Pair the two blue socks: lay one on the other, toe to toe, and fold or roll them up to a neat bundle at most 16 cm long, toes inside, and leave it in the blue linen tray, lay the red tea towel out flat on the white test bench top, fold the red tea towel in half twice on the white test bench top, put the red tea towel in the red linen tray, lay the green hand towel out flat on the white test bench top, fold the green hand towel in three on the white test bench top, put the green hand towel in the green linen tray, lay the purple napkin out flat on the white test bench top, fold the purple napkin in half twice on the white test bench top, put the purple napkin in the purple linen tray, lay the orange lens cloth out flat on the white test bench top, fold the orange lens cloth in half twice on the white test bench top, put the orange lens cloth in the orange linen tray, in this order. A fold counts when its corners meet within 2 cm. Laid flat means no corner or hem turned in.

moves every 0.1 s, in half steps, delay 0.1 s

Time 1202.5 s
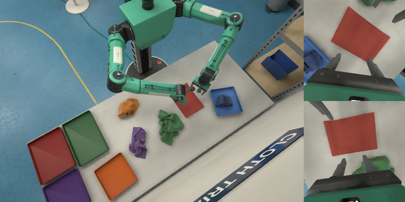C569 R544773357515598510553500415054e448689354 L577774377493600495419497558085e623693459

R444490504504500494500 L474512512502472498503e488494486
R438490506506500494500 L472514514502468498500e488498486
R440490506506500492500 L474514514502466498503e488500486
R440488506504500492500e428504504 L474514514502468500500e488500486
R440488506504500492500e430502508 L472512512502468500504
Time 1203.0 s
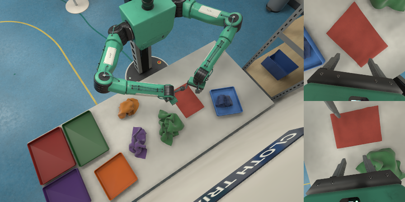C569 R528771358523596514553500415054e426689354 L570778381496600496405498531091e620691456

R440490508504500494500 L472512512502468498500
R442492510506500494500 L474512514504468498503
R446494514506500494500 L474512514504468500500
R448498520504500494500 L474514514502468500503
R452500528504500494500 L474514514502468498500
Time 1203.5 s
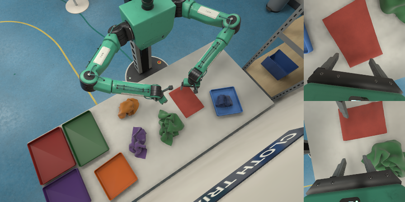C569 R514769360528594518553500415054e411691357 L563781383498600498400498504101e617691453

R454502536e450508516 L474512514502468498503e482496482
R456504542502500496500e456506516 L474512514502468498500e482496482
R460506546502500496500 L476516514502466498500e484502482
R460508548504500496500 L476524512502468500500e484510482
R460510548504498496500 L480534512502468500500
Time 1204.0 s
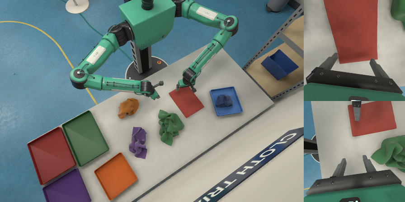C569 R501771371533592520553500415054e393695363 L555786386500600500404500471104e612690448

R460508546 L482544512500468500500
R462506546502500496500e460510522 L482548512500468500504
R470506538 L486542510500474500500
R480504528502500498500 L490530506498482500497
R490502516 L496516506
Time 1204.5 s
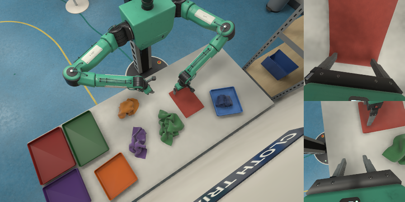C569 R492773381536591522553500415054e383699369 L551798388501600500415501448105e609696444

L500504504
R500498504 L502498502500500500500
hold
hold
hold
hold
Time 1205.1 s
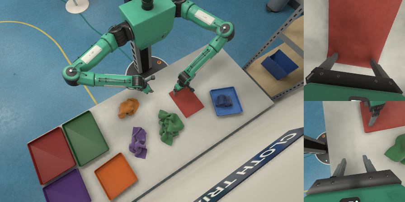C569 R492773382536591522553500415054e382699369 L551798388501600500415501447105e609696444

L500500502
L500502502
L500504502
hold
L500502504
L500502504
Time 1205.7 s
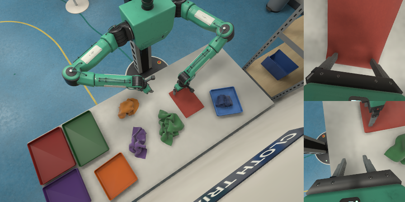C569 R492773382536591522553500415054e382699369 L551799388501600500415501447105e609697443

L502504502
L502502502
hold
hold
L498500508
L492502516
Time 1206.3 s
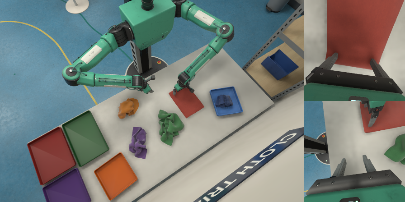C569 R492773382536591522553500415054e382699369 L551800389501600500415501447105e609697443

L486502526
L480502534
L476502542
L474502544
L474502542
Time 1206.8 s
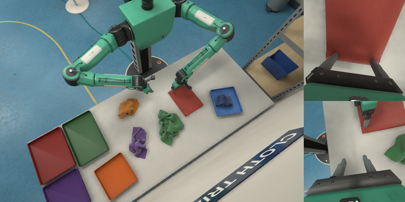C569 R492773382536591522553500415054e382699369 L547801395501600500415501447105e609697444

L474504542
L476504544
L476502544
L474502544
L474502544
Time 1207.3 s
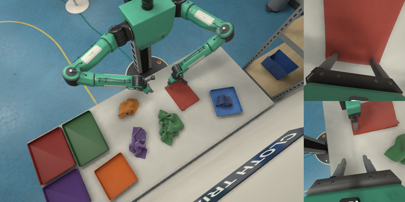C569 R492773382536591522553500415054e382699369 L539802407501600500415500447105e608696443

L474502544
L474502544
L474502546
L474502546
L474502544
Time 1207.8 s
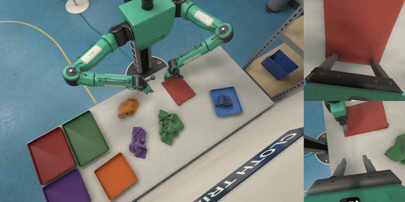C569 R492773382536591522553500415054e382699369 L533802417501600500415500447105e607697442

L474502544
L474502544
L474502546
L474502546
L474504544
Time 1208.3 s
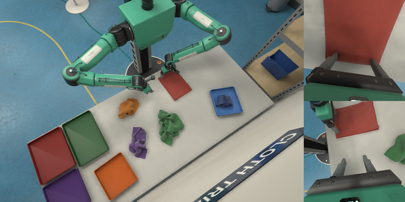C569 R492773382536591522553500415054e382699369 L526802429501600500415500447105e604699439

L474502544
L474502546
L476504540
L482502532
L488502520
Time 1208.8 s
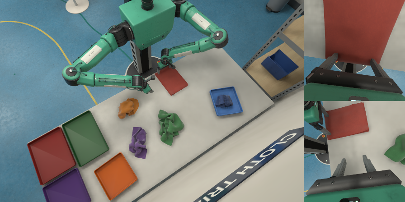C569 R492773382536591522553500415054e382699369 L519802440501600500415500447105e600702435

hold
hold
L500502504
hold
R502500504 L502494500500500500497
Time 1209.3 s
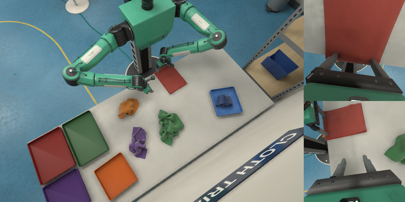C569 R492773382536591522553500415054e382699369 L518802441501600500415500447105e599703435

R504500508 L504480496
R508502512500500498500 L508464494500502500494
R512504514498500498500 L514456490498508500500e514456516
R514506516498500498503 L516464490494516500497e514458518
R514508518498500498500 L520480492490524500500e514470516
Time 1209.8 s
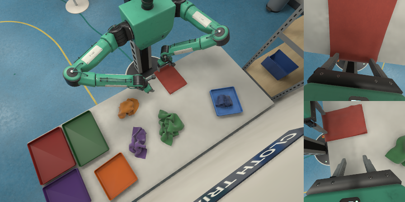C569 R494774384537590522553499415057e385699367 L521794439500600498412499452094e602695438

R514508518498500496495 L522492496490528500496e516482518
R514504516496500496500 L522494496490530498500
R512508518 L522498496488530498496
R514506518498500498500 L522496494488530498500
R514506518498500498500 L522496496488530500496
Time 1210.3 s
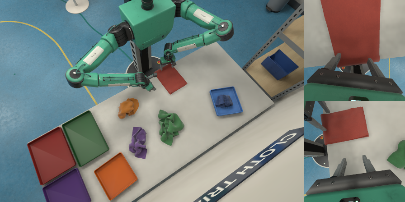C569 R497777388539590520553496415052e388699365 L526792437500599488403497478086e606690442

R514506516498500498500 L524494496488530498500
R514506516498500496503 L524494496490530498496
R514506516 L522496496490530498500e518480524
R514506518496500498500 L522496496488530500496e518480524
R514506518496500498495 L522494496488530500500e522482528
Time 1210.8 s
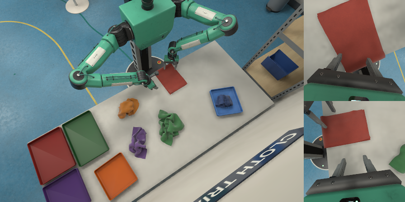C569 R501779392541589519553493415055e392700363 L532792436496598479400497504074e610687447

R514506518498500498500 L522494496490528498497e522484528
R514508516498500498500 L522496496490530498500e520486530
R514506516498500496500 L522494494488530500496e528492534
R514508518498500496500 L522494496488530500500e540508542
R514508518498500498500 L522496496488530498496e546520550
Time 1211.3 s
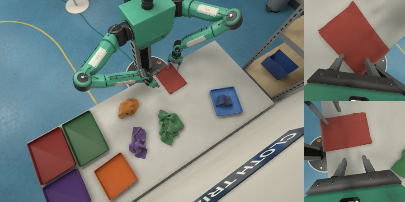C569 R505781396544588516553490416050e398700360 L538790433489595470406500534067e619683458

R516508518496500498503 L522496496488530498500e546524554
R514506516 L522496496490530498496e544522556
R514506516498500498496 L522494496490530500500e542520558
R514506516498500498500 L522496496488528500496e538520558
R514506518498500496500 L524496496488528498500e534516556
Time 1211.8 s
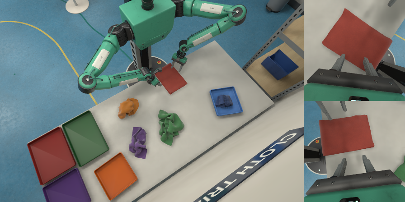C569 R508783400545588515553487416047e403702358 L544789432482592466418505557055e628688469

R514508518498500496500 L522496496488530498496e530516554
R514506516 L520494494488530500500e526512554
R512506516498500498500 L520494494490530500496e522510552
R512506514496500498500 L522496494490530498500e518508550
R512506514496500498503 L518494496490526498500e514504542
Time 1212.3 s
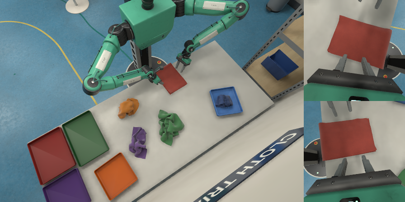C569 R512786404547587513552484416047e410705355 L550788430472588463439513578047e637692487

R510506512 L514496498492520500500e510500530
R506502508500500498495 L508496498494514500500e506498516
hold
L498500502500500500503
L498498502500500500500
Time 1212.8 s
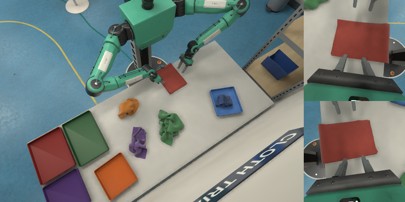C569 R514787405548587512552483416045e413707354 L552788429468587462447517583047e638693491

L500498502
L500498502500500500495
hold
hold
B499500500
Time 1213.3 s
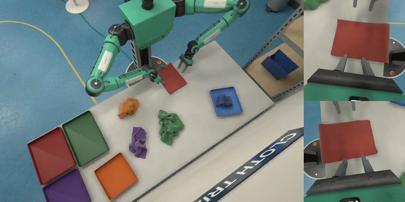C569 R514786405548587512552483416045e412707354 L552788429468587462447517583045e638692491

B492500500
B478500500
B463500501
L494496510498500498500 B451500501
R496496506 B444501501
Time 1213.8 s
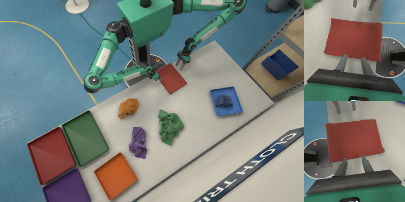C569 R508787415548587513552483416045e408707362 L547788439468587462447517583045e634692499

B442501501
L502500498 B447500501
B455500500
B467500500
B482500500
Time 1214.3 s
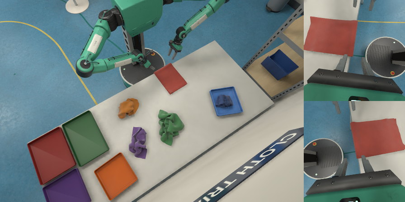C569 R493786440548587512552483417045e392707388 L531788464468587462447517583045e617693526

hold
hold
hold
hold
R496498506 L496498506
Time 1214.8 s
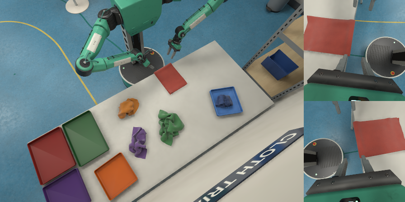C569 R493787440548587513552483417045e391707389 L531788464468587462447517583045e616692527

R496510506496500498500 L496510506496500498500e508532506
R494524506494500496503 L494524508494500496503e512564512
R490538512492500494500 L492538514490500494500e510580512
R486548514488500494494 L488548518488500492494
R486550514486500492500 L486548518484500490500
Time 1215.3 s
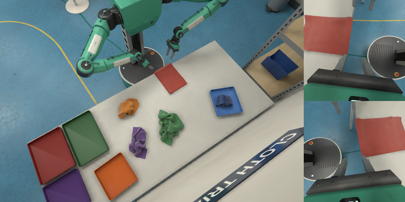C569 R491794442551586507552476418042e390716389 L529796467472586457448525582043e619708529

R488544514484500490500 L488542514482500488500
R492530508480500488500 L494528508480500486500
R496516502476500484504 L500512502476500484504
R500508498472500482500 L502504498472500484500
R502504498472500482500 L502502496472500484500
